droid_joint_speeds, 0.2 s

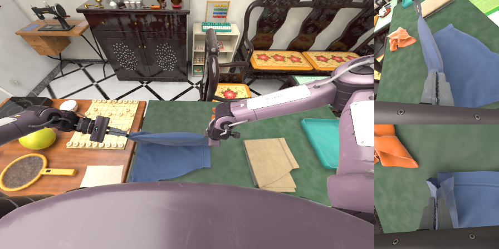R joints 98 28 -127 116 -54 -29 83, 434 -110 921, 35 0 -94, -94 1 -35, 3. L joints 98 87 -127 97 -41 52 -12, 395 315 994, 7 -84 -53, -84 24 -48, 2. Torso joints 824. Base. Head 2 58. Camera 125 5 1521, 53 2 -85, 4 -100 0

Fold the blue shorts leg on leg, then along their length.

[-0.26, 0.04, 0.05, 0.10, -0.03, -0.40, 0.03, 1.00, -0.08, 0.12, -0.11, 0.14, 0.00, -0.21, -0.68, 0.99, 0.000, 0.000, 0.000, 0.00, 0.00, 0.00]
